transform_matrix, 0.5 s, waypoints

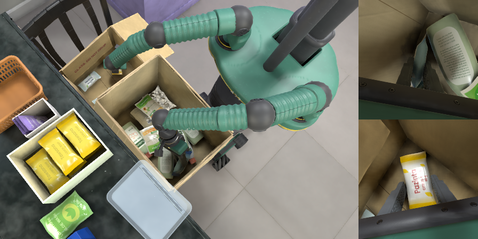R 421 -581 472, -22 -36 -91, -79 61 -5, 55. L 536 54 738, 2 54 -84, 16 -84 -53, 21. Base. Camera 709 92 1816, -25 -16 -96, -75 65 9
right matrix: -0.571 -0.790 -0.224 0.421 -0.704 0.612 -0.360 -0.581 0.422 -0.048 -0.905 0.472; gripper: 0.055
left matrix: 0.987 0.160 0.022 0.536 0.124 -0.835 0.535 0.054 0.104 -0.526 -0.844 0.738; gripper: 0.021
base: 0.000 0.000 0.000

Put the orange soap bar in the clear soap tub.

right matrix: -0.571 -0.790 -0.225 0.428 -0.704 0.612 -0.360 -0.574 0.422 -0.047 -0.906 0.499; gripper: 0.045
left matrix: 0.986 0.163 0.023 0.533 0.125 -0.836 0.535 0.043 0.106 -0.525 -0.845 0.760; gripper: 0.000
